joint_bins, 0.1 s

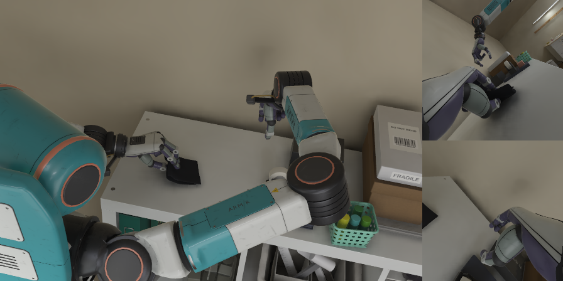R joints -44 119 45 88 108 -50 4, 579 -372 173, 0 0 -100, 97 25 0, 54, tips 15 13 122, 24 82 123, 6 82 123, -9 32 78, -18 32 71. L joints 85 26 -110 93 59 15 23, 515 -147 32, 18 -69 -70, -18 68 -71, 6, tips 16 -37 121, 25 -59 122, 6 -59 122, -8 -29 71, -17 -31 63. Torso joints 575. Camera -513 -384 1004, 76 10 -64, 20 -98 8

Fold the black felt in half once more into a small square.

128 128 128 128 128 128 128 149 128 128 128 128 128 128 128 128 128 128 128 128 128 128 128 129 130 128 130 128 128 128 82 128 128 128 128 128 128 128 128 128 128 128 128 128 128 129 128
